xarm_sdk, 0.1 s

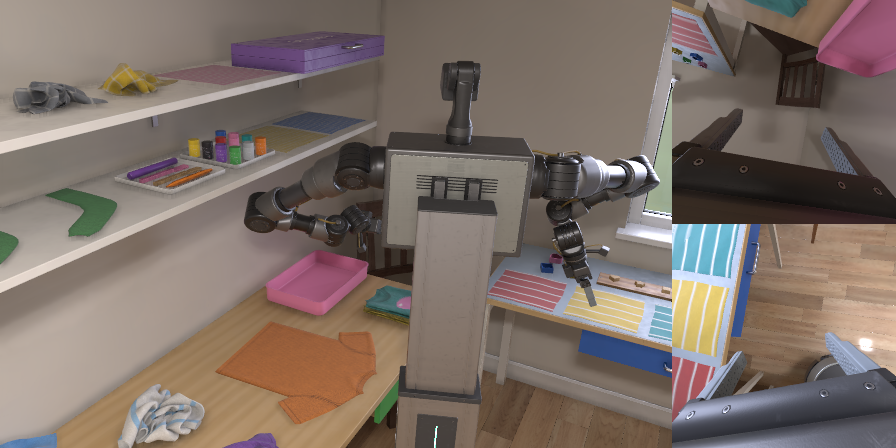R 290 -458 234, 0 -43 -91, -100 0 0, 110. L 484 237 322, 85 -23 -47, 26 97 0, 110. Base. Camera -1491 101 1152, 92 12 -38, 14 -99 2
right.set_servo_cartesian([290.0, -458.2, 234.1, -179.9, -25.2, -90.1])
right.set_gripper_position(850)
left.set_servo_cartesian([484.0, 236.8, 321.9, -179.7, 61.9, 165.3])
left.set_gripper_position(850)
base.move(0.0, 0.0, 0.0)

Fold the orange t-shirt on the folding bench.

right.set_servo_cartesian([290.9, -457.2, 233.9, -180.0, -25.2, -90.0])
left.set_servo_cartesian([484.6, 237.4, 321.1, -179.7, 61.9, 165.3])
base.move(0.9, 0.0, 6.6)
